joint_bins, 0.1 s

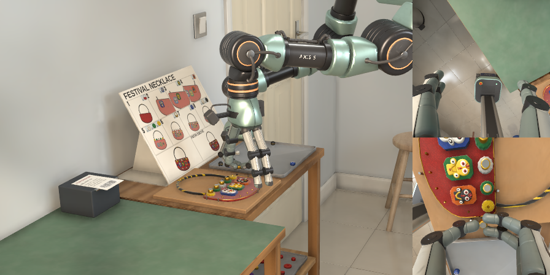R joints -6 21 82 22 -77 52, 374 -378 41, 0 1 -100, 58 -81 0, 5, tips 0 -12 129, 12 10 130, -12 10 131. L joints 41 -12 58 -9 -99 96, 616 135 243, 0 0 -100, 0 -100 0, 126, tips 0 75 145, 12 -74 147, -12 -74 147. Torso joints 945. Base. Camera 1195 1283 699, -38 -88 -29, -91 41 -4

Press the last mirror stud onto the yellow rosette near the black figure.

131 127 124 127 129 124 3 128 128 128 128 128 128 128 128 128 128 128 128 128 128 128 255 128 128 128 128 128 128 128 128 128 128 128 128 128
